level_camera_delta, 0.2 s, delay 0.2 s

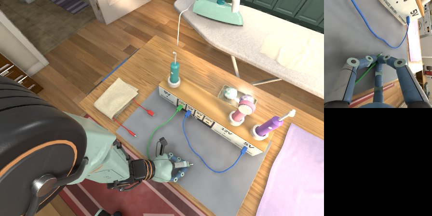R 61 632 79, 78 61 15, 43 -35 -83, 4, tips 0 -12 146, 6 4 144, -9 8 145. Base. Camera 661, -3 89 45, 100 3 0

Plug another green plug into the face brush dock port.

R500498500500500500496t500502499i500500500m502497499
